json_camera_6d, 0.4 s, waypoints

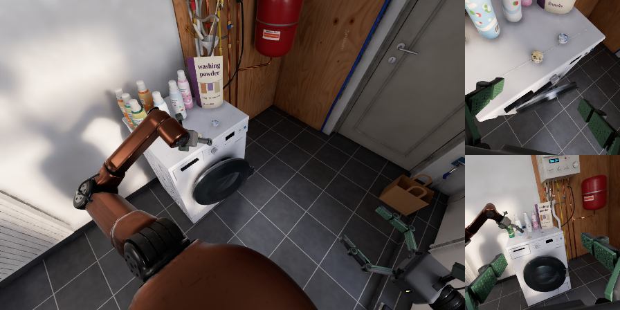R 352 184 520, -51 -63 59, 86 -44 27, 138. L -179 -62 887, 5 3 100, 100 8 -6, 138. Camera 1649, 0 -62 -79
{"right": {"position": [0.352, 0.184, 0.520], "rotation": [-0.084, -0.642, -0.762, 0.858, -0.436, 0.273], "gripper": 0.138}, "left": {"position": [-0.179, -0.062, 0.887], "rotation": [0.078, -0.997, 0.024, 0.995, 0.077, -0.057], "gripper": 0.138}}

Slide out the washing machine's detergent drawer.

{"right": {"position": [0.352, 0.184, 0.519], "rotation": [-0.084, -0.642, -0.762, 0.857, -0.437, 0.274], "gripper": 0.138}, "left": {"position": [-0.192, -0.004, 0.940], "rotation": [-0.322, -0.937, 0.132, 0.930, -0.287, 0.228], "gripper": 0.138}}
